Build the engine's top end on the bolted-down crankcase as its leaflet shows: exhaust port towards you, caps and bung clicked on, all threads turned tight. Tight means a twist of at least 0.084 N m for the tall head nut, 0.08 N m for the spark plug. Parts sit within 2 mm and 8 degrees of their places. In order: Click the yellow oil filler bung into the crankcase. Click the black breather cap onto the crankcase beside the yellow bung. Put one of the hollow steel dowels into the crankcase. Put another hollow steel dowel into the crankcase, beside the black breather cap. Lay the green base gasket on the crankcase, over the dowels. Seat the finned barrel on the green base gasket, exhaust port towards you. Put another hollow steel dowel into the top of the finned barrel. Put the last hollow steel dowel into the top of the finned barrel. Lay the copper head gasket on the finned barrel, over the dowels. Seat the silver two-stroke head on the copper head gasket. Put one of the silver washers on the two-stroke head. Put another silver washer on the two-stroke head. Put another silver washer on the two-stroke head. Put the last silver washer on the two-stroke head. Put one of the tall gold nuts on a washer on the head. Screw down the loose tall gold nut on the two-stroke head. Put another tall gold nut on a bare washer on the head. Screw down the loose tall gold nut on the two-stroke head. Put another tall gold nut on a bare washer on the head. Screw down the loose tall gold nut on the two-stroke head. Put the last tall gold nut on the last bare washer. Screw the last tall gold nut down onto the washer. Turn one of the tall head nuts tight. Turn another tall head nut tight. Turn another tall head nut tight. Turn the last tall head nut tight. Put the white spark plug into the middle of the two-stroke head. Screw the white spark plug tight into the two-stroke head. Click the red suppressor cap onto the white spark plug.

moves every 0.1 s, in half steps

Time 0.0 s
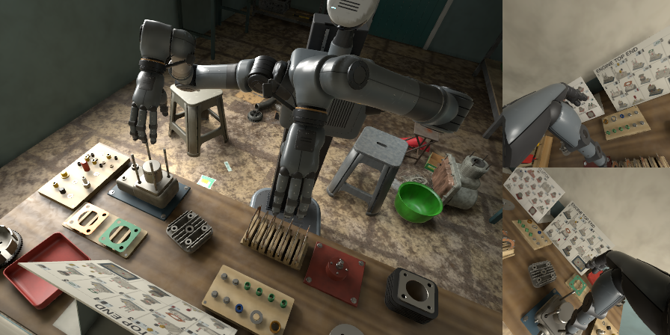C545 R448630413500600500484500401096t517487622i529606624m506607625r482607621e455644502 L530612350500600500515500599096t517513622i529394623m506393625r482393621e618587394

hold
R500494500 L500494500
R500482500e500482500 L500482500e500482500
R500466500e502466501 L500466500e500464500
R502454501e500454500 L502454501e500454500
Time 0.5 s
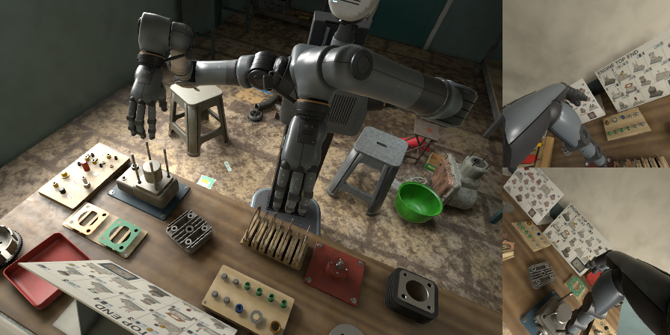C545 R448624413500600500484500401096t517487622i529606624m506607625r482607621e455640502 L530607350500600500515500599096t517513622i529394623m506393625r482393621e618583395

R502446501e497450497 L502446501e499454502
R500450500e499454497 L502450501e499456502
R500458500e500458500 L499458502e500458500
R500460500e500460500 L500460500e500458500
R500462500e502460501 L500462500e500460500
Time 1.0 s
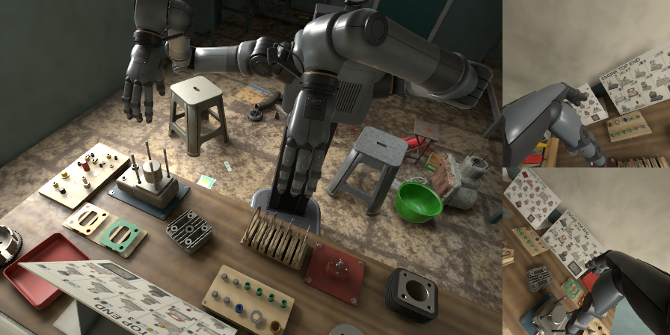C545 R448613413500600500484500401096t517487622i529606624m506607625r482607621e455628502 L530595350500600500515500599096t517513622i529394623m506393625r482393621e618571395

R502474501e504468506 L500474500e503466497
R502490501
hold
hold
hold
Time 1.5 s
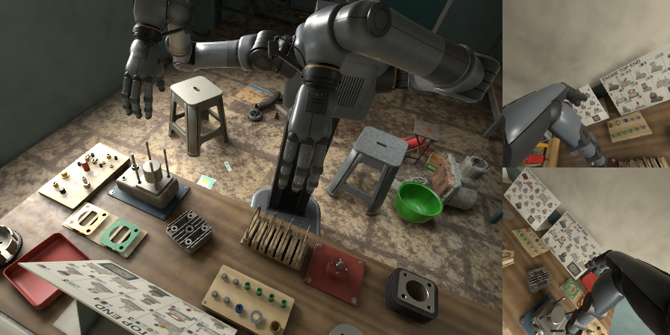C545 R448610413500600500484500401096t517487622i529606623m506607625r482607621e455624502 L530592350500600500515500599096t517513622i529394623m506393625r482393621e618566394

hold
B500500501
L502498501 B500500505
B500500512
B500500520
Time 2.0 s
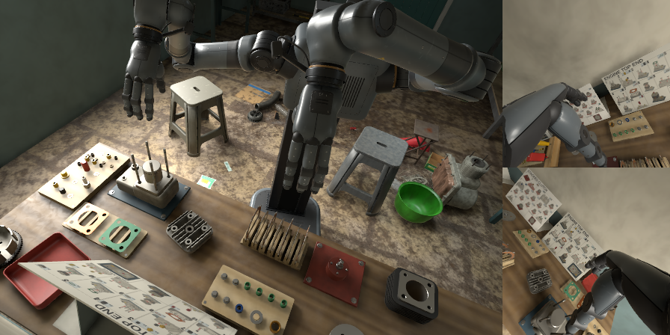C545 R449610411500600500486500401096t517487622i529606623m506607625r482607621e455624501 L533592350500600500513500599096t517513622i529394623m506393625r482393621e620566395

B500500528
R503498497 L504500500 B500500535
L504500500 B500500541
B500500547
B500500552
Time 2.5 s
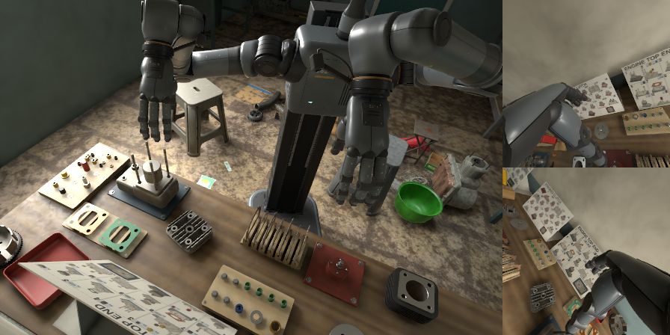C545 R463609392500600500501500400096t517487622i529606623m506607625r482607621e455623483 L555592344500600500498500600096t517513622i529394623m506393625r482393621e632566401

B500500558
R503500499 L503498499 B500500563
B500500568
L504500501 B500500573
B500500576
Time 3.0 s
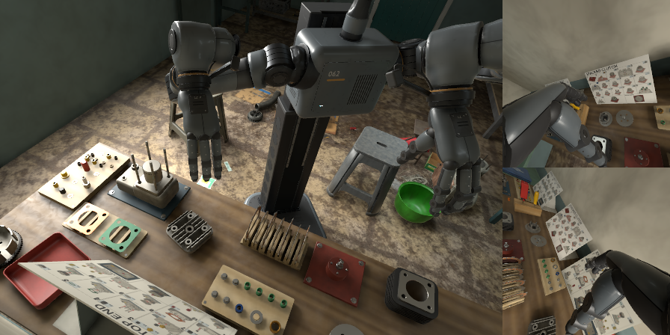C545 R492610365500600500526500404096t517487622i529606623m506607625r482607621e460623453 L592592342500600500473500596096t517513622i529394623m506393625r482393621e652566417

B500500579
B500500581
R502498501 B500500583
L502498501 B500500584
B500500585
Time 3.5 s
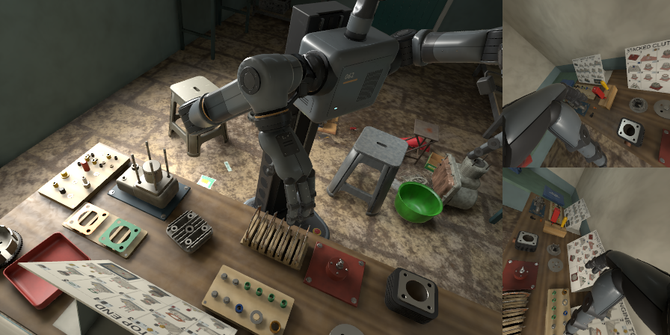C545 R534609344500600500555500416096t517487622i529606623m506607625r482607621e477623418 L637592353500600500445500583096t517513622i529394623m506393625r482393621e671566442

B500500584
B500500583
B500500581
B500500579
B500500576
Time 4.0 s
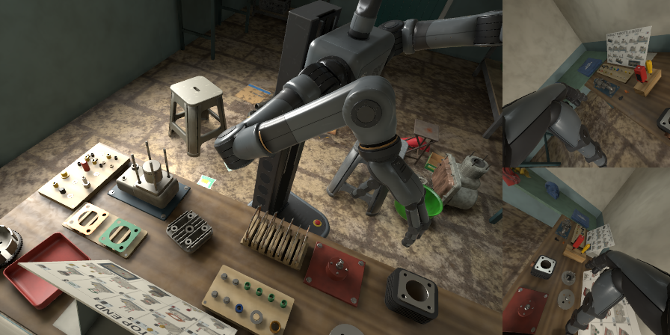C545 R576609337500600500576500435096t517487622i529606623m506607625r482607621e504623390 L673592374500600500424500565096t517513622i529394623m506393625r482393621e681566473

B500500572
R497500501 B500500569
B500500563
B500500558
L498500499 B500500552
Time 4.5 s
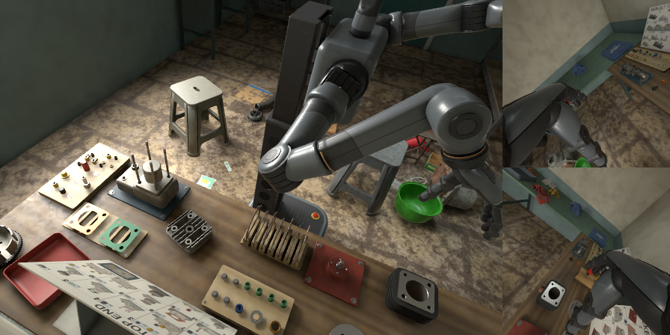C545 R617609342500600500591500458096t517487622i529606623m506607625r482607621e531623374 L700592404500600500409500542096t517513622i529394623m506393625r482393621e682566499

B500500546
R498500499 B500500539
B500500533
R496500499 L496500499 B500500526
B500500519
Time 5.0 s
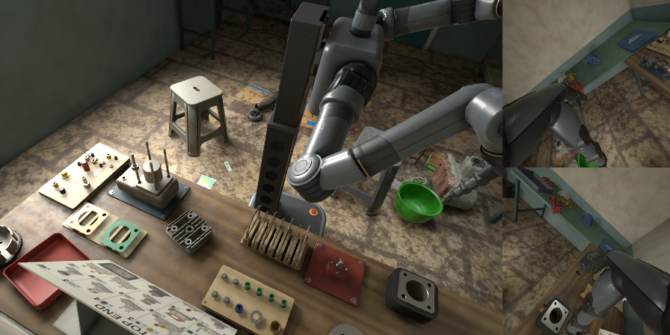C545 R636609348500600500595500470096t517487622i529606623m506607625r482607621e548623369 L710592420500600500404500530096t517513622i529394623m506393625r482393621e680566513

B500500512
R496500499 L499498497
B494500500
B483500499
R495498502 L493498501 B471500499
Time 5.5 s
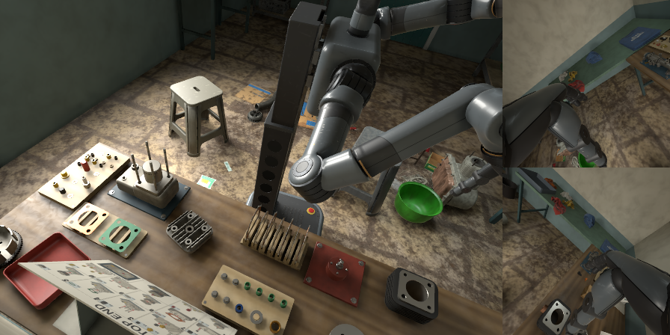C545 R635610350499600500596501471096t517487622i529606623m506607625r482607621e548624369 L708593422499600500404499528096t517513622i529394623m506393625r482393621e676566516

B460500499
B450500499
B443500500
R497498501 B439500500
B437500500
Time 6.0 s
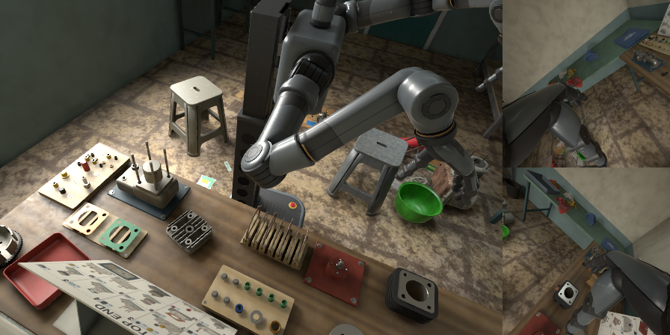C545 R605609359500600500596500471096t517487622i529606623m506607625r482607621e521624377 L678592431500600500404500528096t517513622i529394623m506393625r482393621e650566524

B436500500
B438500500
B444500500
B451500500
B460500500
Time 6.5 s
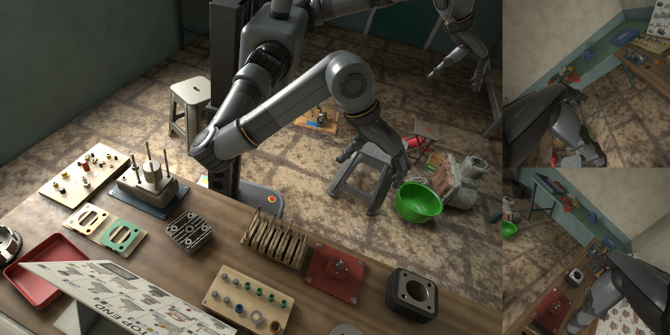C545 R575609368500600500596499471096t517487622i529606623m506607625r482607621e491624386 L648591440500600500404501528096t517513622i529394623m506393625r482393621e619566533

B471500500
B483500500
B493500499
B499500496
B501500490
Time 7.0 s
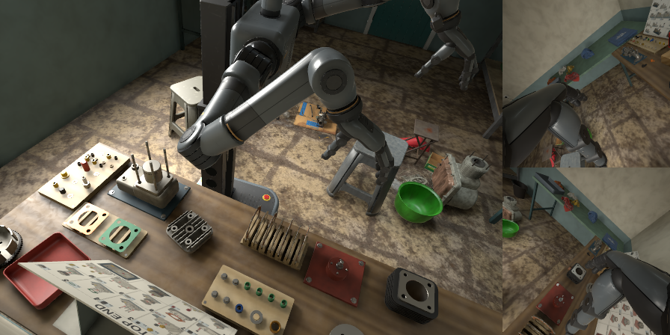C545 R569609369500600500595500470096t517487622i529606623m506607625r482607621e482624389 L643592441500600500404500529096t517513622i529394623m506393625r482393621e611566535

B501500483
B500500475
R494498500 B500500469
L494498498 B500500464
R498500499 L499500497 B500500459
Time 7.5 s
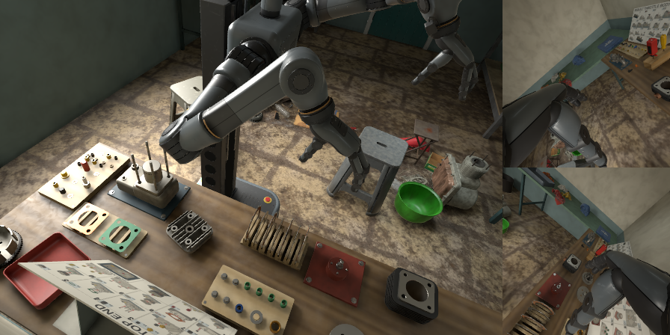C545 R552609364500600500592500460096t517487622i529606623m506607625r482607621e470624392 L634592427500600500408500539096t517513622i529394623m506393625r482393621e613566525

B500500454
L500500500 B500500448
B500500444
B500500439
R498500499 B500500435
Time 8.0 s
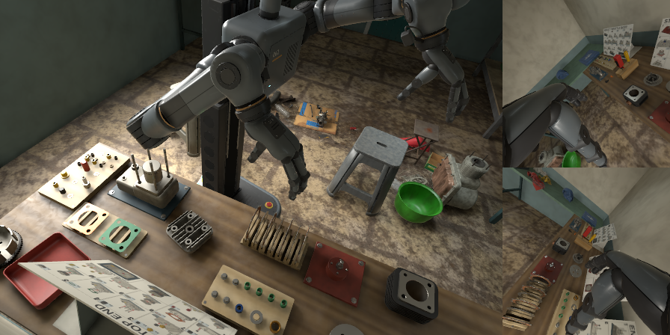C545 R521609358500600500581500442096t517487622i529606623m506607625r482607621e448624403 L614592403500600500418500558096t517513622i529394623m506393625r482393621e614566505

B500500430
L498500499 B500500427
R497500501 B500500424
B500500421
B500500419
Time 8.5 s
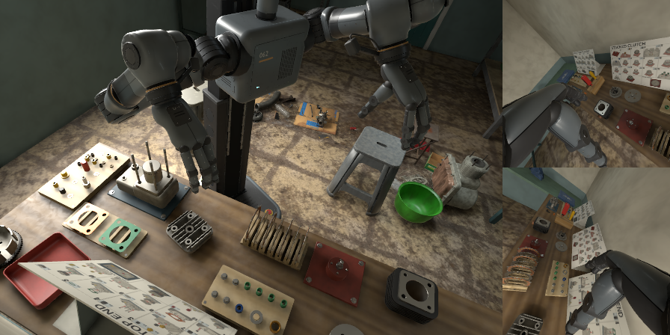C545 R482609361500600500564500423096t517487622i529606623m506607625r482607621e420624425 L583592381500600500435500576096t517513622i529394623m506393625r482393621e608566476

B500500417
B500500415
B500500414
B500500414
B500500415
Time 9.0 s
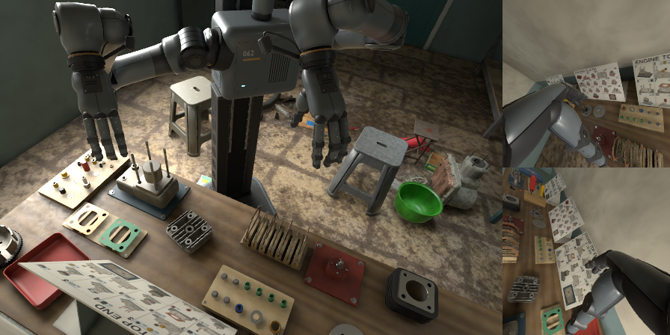C545 R432609380500600500534500406096t517487622i529606623m506607625r482607621e398624458 L534592364500600500466500594096t517513622i529394623m506393625r482393621e593566448

B500500415
B500500416
B500500417
B500500420
B500500423
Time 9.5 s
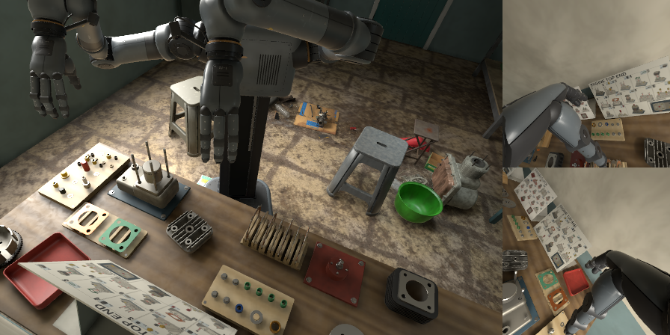C545 R396609411500600500503500400096t517487622i529606623m506607625r482607621e387624496 L488592364500600500496500600096t517513622i529394623m506393625r482393621e569566426

B500500426
B500500430
B500500434
B500500437
B500500443
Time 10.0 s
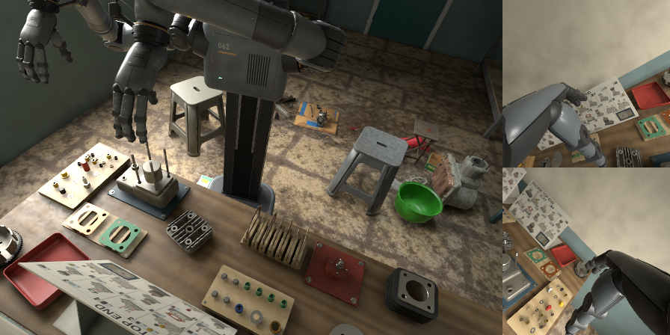C545 R375609444500600500477500403096t517487622i529606623m506607625r482607621e388624529 L452592375500600500522500598096t517513622i529394623m506393625r482393621e545566413

R503500499 B500500448
L503500499 B500500453
R503498499 B500500458
L503500499 B500500464
B500500470
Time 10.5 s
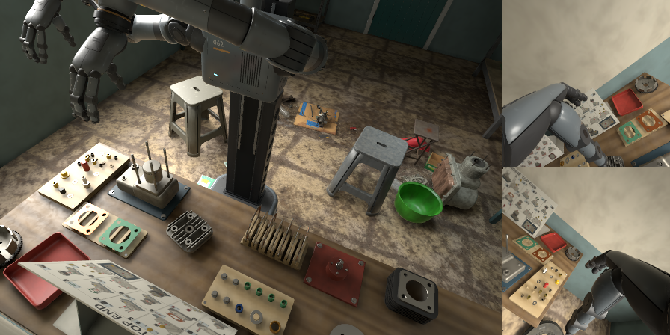C545 R366609465500600500463500407096t517487622i529606623m506607625r482607621e393624550 L432592386500600500536500593096t517513622i529394623m506393625r482393621e528566409

R501500498 L503500499 B500500476
B500500483
R501500496 L503498497 B500500489
hold
L503500499
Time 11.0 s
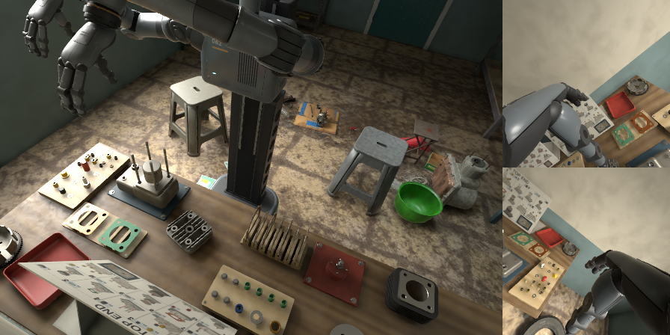C545 R364610473500600500458500409096t517487622i529606623m506607625r482607621e395624557 L425592390500600500542500591096t517513622i529394623m506393625r482393621e522566408

hold
hold
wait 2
Rm500496500
Rm500476498r501485501
Rm500450481r504457493
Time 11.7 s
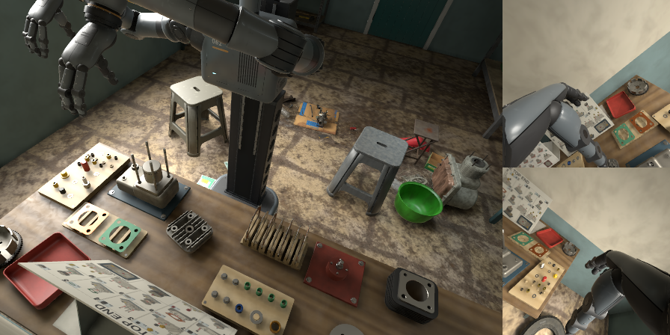C545 R364609473500600500458500409096t517487622i529606623m506600625r482604622e395624557 L425592390500600500542500591096t517513622i529394623m506393625r482393621e522566408

Ri500499500m500444457r505438466
Rm500464457r503450449
Rm500486473r501476457
Rm500497491
Rm500499494r500499493
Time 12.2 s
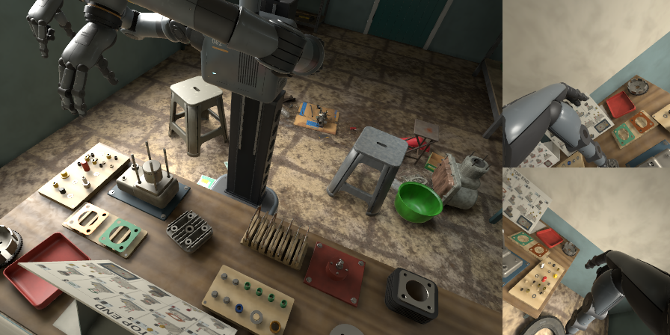C545 R364609473500600500458500409071t517487622i529605624m506544579r487540571e395624556 L425592390500600500542500591096t517513622i529394623m506393625r482393621e522566408

Rr500501496
R501502498500498500500m500500497r500501497
R501508486501492498500
R501516466501482498500
R502526447501472498500e485492479
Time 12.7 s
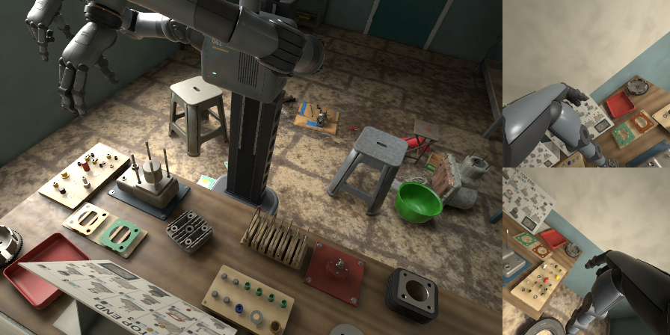C545 R364611470501600500464501407071t517487622i529605624m506544575r487540567e394623555 L425592390500600500542500591096t517513622i529394623m506393625r482393621e522566408

R506536431501464496500e480492468
R507544423501460496500e478490463
R507550419499458497500e478486463
R507556419496458499500e479480466
R504558426496462499500e481478467
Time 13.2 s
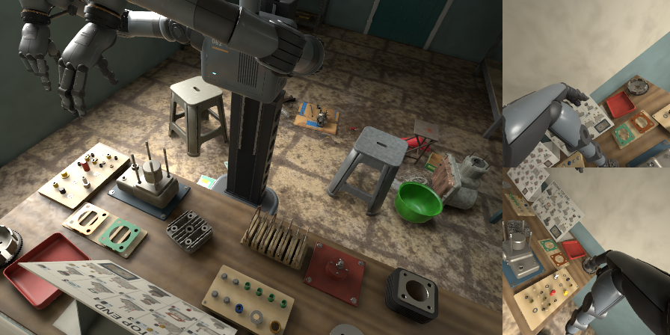C545 R365624449503600503500503400071t517487622i529605624m506544575r487540567e388618546 L425592390500600500542500591096t517513622i529394623m506393625r482393621e522566408

R498560435496466500500e484482465
R494558446495472502500e487480473
R488552459495478502500e489480478
R486544471497482503500e492486482
R487532478497488503500e494486487 L499498502
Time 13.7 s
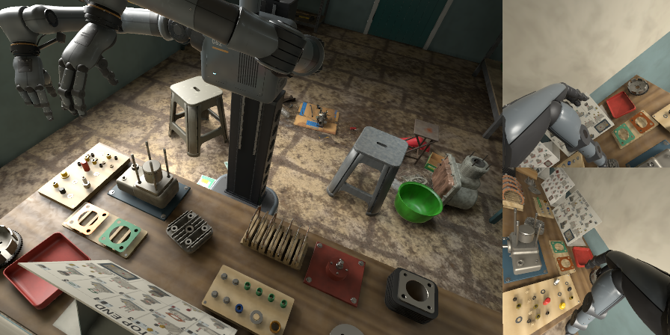C545 R362639436501600501525501403071t517487622i529605624m506544575r487540567e384613538 L425592390500600500542500591096t517513622i529394623m506393625r482393621e522566408

R491522486497494503500e497492492
R495510496e499498497
R499504497e500498500 L502500501
Re499496497
hold
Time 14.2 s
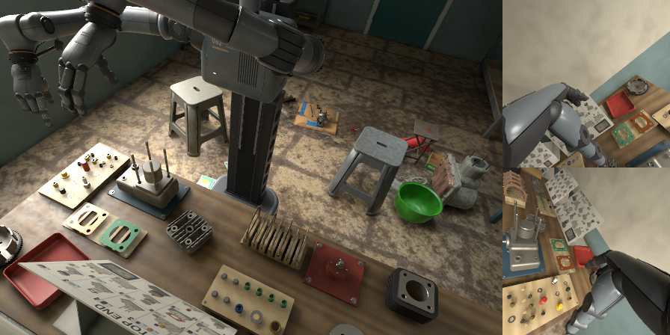C545 R361642434500600500527500404071t517487622i529605624m506544575r487540567e384611537 L425592390500600500542500591096t517513622i529394623m506393625r482393621e522566408

R502498501500498500500
R500504500t500505501i499490501
R497516497t500510502i499485502
R494536493t500510501i499485501
R491560490499502502500t500512500i499487500
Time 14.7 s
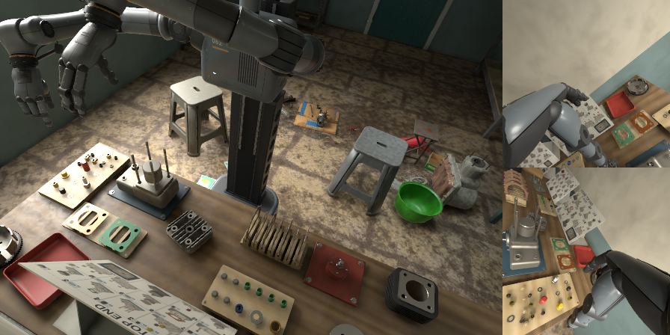C545 R360646433500600500528500404055t517496624i528591625m506544575r487540567e384613536 L425592390500600500542500591096t517513622i529394623m506393625r482393621e522566408

R489582485t500512500i499489500
R486600481t500513500i499488500
R485606479t500514500i499488500
R485608479t500512500i499488500
R484604481499502502500t500510500i500495500
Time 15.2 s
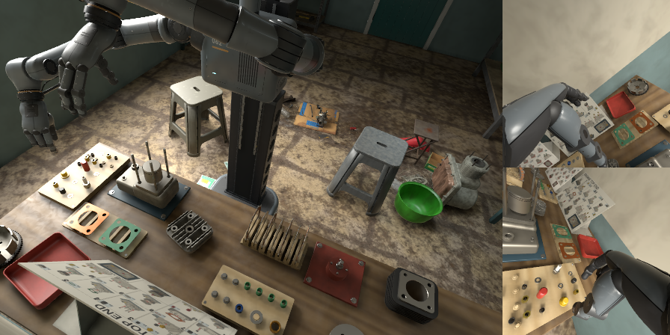C545 R356673429500600501527501404027t517515624i526573625m506544575r487540567e385625531 L425592390500600500542500591096t517513622i529394623m506393625r482393621e522566408

R486594481t500508500i500495500
R490576487t500504500i500499500
R493548491t500504499i499489498m500500499r500500499
R495528496t500499500i500499500m500499500
Rt500502500i500498500m500499500
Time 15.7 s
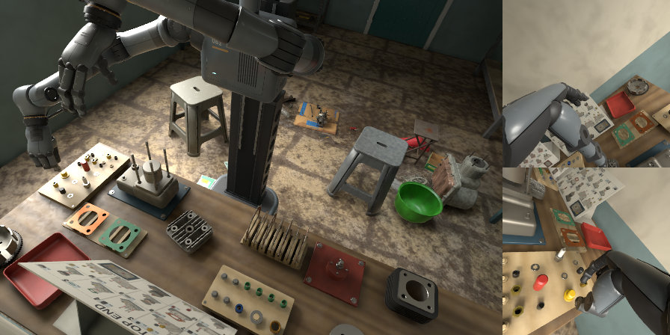C545 R353691426499600501527501404015t517522623i525564624m506544574r487540566e387633525 L425592390500600500542500591096t517513622i529394623m506393625r482393621e522566408

Rt501515497i499489496m500500498r500500498
Rt500501500i500502500m500501500r500500501
Rt499499501r500500501
hold
Rt500498501m500500501
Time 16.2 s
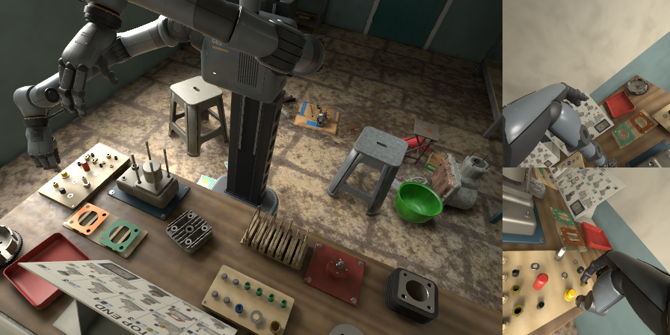C545 R353691426499600500526501404014t517525624i525567625m506544575r487540567e388633525 L425592390500600500542500591096t517513622i529394623m506393625r482393621e522566408

hold
hold
R503512503
R504524506500502500500
R504532506
R503532503
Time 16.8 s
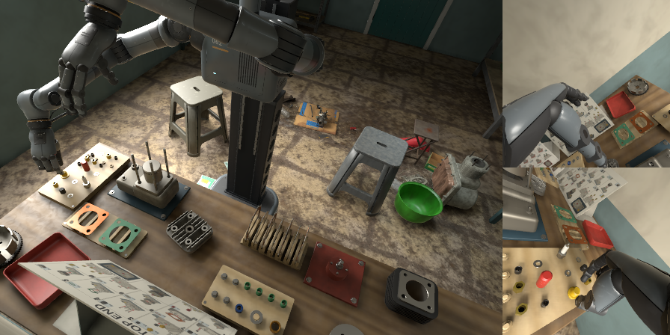C545 R354695427499600500526501403015t517524624i525568625m506544575r487540567e388635525 L425592390500600500542500591096t517513622i529394623m506393625r482393621e522566408

R504530501
R502524501
R500514500
hold
hold
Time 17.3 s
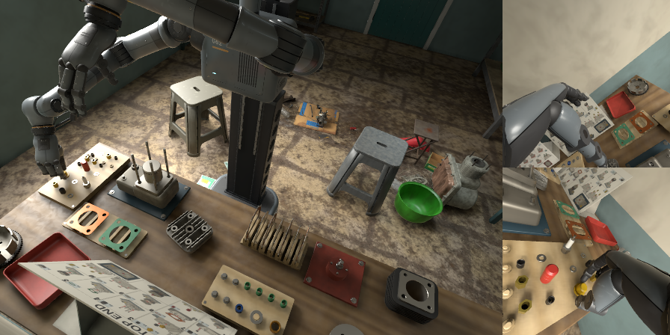C545 R354701427499600500526501403015t517524624i525568625m506544575r487540567e389637524 L425592390500600500542500591096t517513622i529394623m506393625r482393621e522566408

hold
Rt500507499i500496500
R501498503
Rt500506500i500496500
Rt500503500i500496500
Rt500503500i500496500
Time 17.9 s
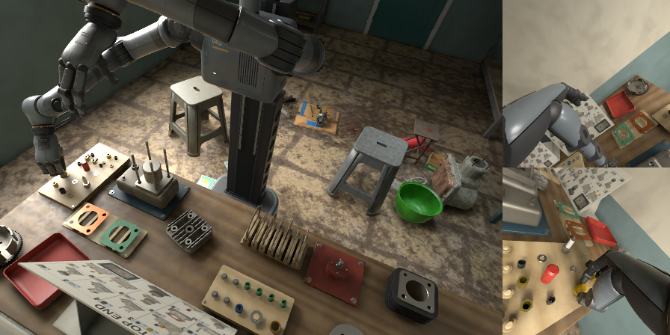C545 R354700427499600500526501403006t517531624i525564625m506544575r487540567e389637525 L425592390500600500542500591096t517513622i529394623m506393625r482393621e522566408

Rt500504500i500498500
Rt500502500i500501500
Rt500507498i499491497m500500499r500500499
R499500502t502515495i499482494m500500497r500500497
Rt503521492i498476490
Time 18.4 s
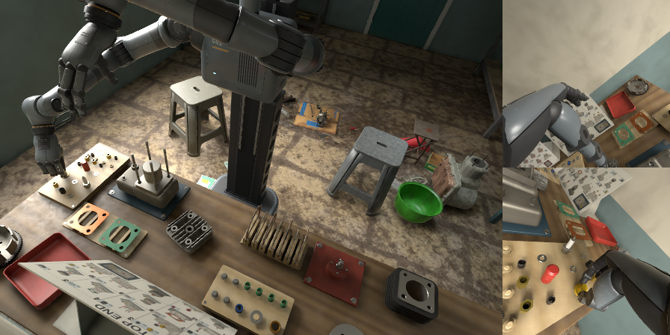C545 R354700427499600500526501403003t516534623i525561625m506544574r487540566e389637525 L425592390500600500542500591096t517513622i529394623m506393625r482393621e522566408

Rm500500497r500500497
Rt504521492i498477490m500500497r500500497
R499498502t505514495i499484494m500500497r500500497
R499486502t505508498i499490497m500500497r500500497
R497470501t505510497i499487496m500500497r500500497e491482507
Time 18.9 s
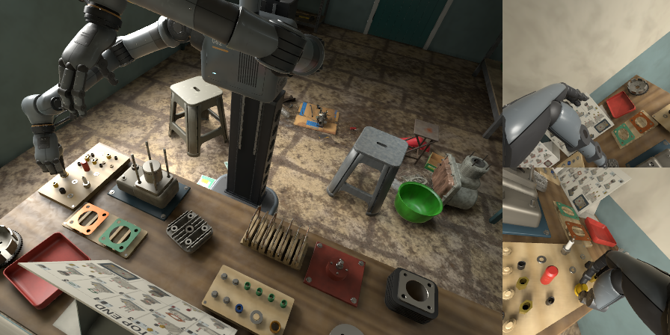C545 R354699427499600500525501403002t516534623i525561625m506544569r487540560e389637525 L425592390500600500542500591096t517513622i529394623m506393625r482393621e522566408

R499456502t505513496i499485494m500500497
R506450502t503511496i499487495m500500497r500501497
R518450503t503509497i499489496m500500497
R533454503i499490497m500500497
R559464504t504511497i499489496m500501498r500501499
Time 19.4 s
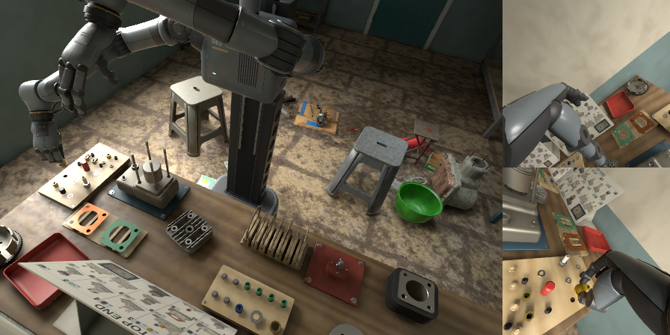C545 R359686428498600500525501403003t516533623i525560625m506544564r487541557e387631530 L425592390500600500542500591096t517513622i529394623m506393625r482393621e522566408

R583470507
R599482511t504514496i499487495r500501499
R607486512501502498500t504516495i499484494 L502498501
R615492514t504518494i499482493
R621492514t504520493i498480492
